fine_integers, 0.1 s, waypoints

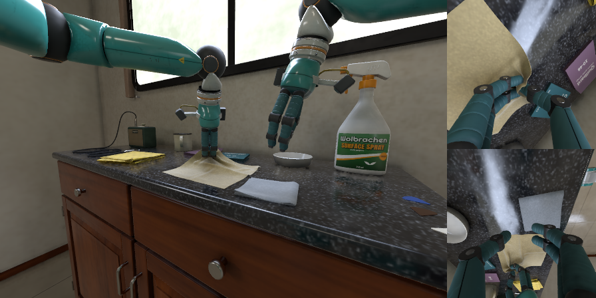R 527 142 910, 0 23 -97, -100 -1 0, 33, tips 0 -26 145, 12 25 147, -12 25 146. L 565 361 861, 29 26 -92, 69 61 39, 0, tips 0 4 141, 12 -5 144, -12 -6 144. Head 33 8. Camera 169 50 941, 83 54 -14, 55 -84 0
52705,14214,90962,-21033,20926,2536,3348,0,-2591,14538,1152,2465,14664,-1151,2470,14630,56488,36072,86149,12054,26711,5428,0,0,383,14105,1152,-493,14356,-1151,-599,14423,5777,1387

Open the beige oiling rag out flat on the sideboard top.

52717,14183,90960,-21028,20930,2532,3454,0,-2572,14514,1151,2453,14669,-1152,2435,14621,56301,35823,84771,11878,26342,6159,0,0,-1308,13077,1151,851,13703,-1152,938,13671,5764,1462
